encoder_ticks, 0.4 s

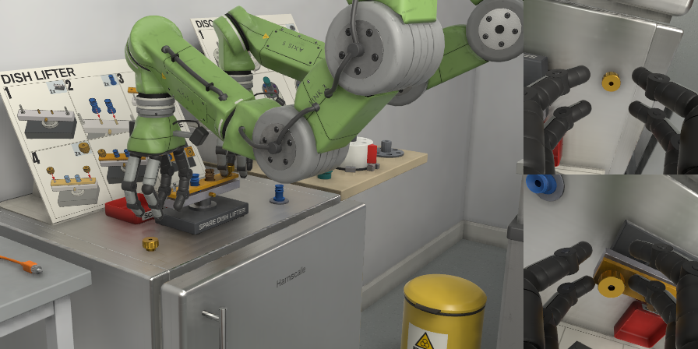R joints -11 -13 62 58 128 138 26, 492 -121 89, 0 0 -100, -37 93 0, 32, tips 18 -24 146, 18 24 146, -18 25 146, -18 -24 146. L joints -11 -2 33 85 114 155 39, 479 122 80, 0 0 -100, -7 100 0, 37, tips 18 26 146, 18 -26 146, -18 -27 146, -18 26 147. Torso joints 790. Base. Camera -214 927 422, 51 -82 -27, -85 -53 1
1928,1902,2758,2713,3502,3615,2348,32,18,-24,146,18,24,146,-18,25,146,-18,-24,146,1926,2029,2419,3012,3345,3812,2490,37,18,26,146,18,-26,146,-18,-27,146,-18,26,147,790,0,0,2048

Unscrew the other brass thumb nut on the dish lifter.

1907,1954,2660,2789,3457,3674,2818,32,18,-23,146,18,24,146,-18,24,146,-18,-24,146,1927,2030,2418,3011,3345,3811,2490,37,18,26,146,18,-26,146,-18,-27,146,-18,27,147,790,0,0,2048
